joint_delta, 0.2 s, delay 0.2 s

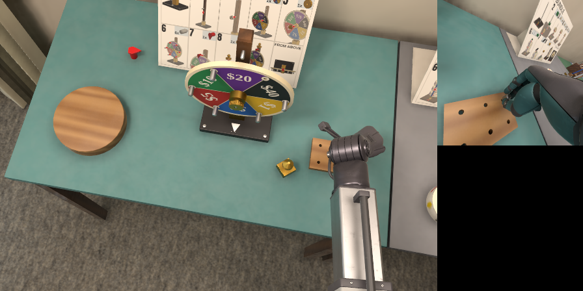R joints 11 81 165 148 59 -118, 742 -210 48, 0 0 -100, 48 -88 0, 7, tips 16 37 122, 23 61 122, 7 57 123, -8 29 71, -17 31 63. Torso joints 703. Base. Camera 422 194 1131, 32 -3 -95, -11 -99 0

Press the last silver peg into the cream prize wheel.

R501555462508521484493t500504499i500500500m500495498r500500500l501500501 B500500500
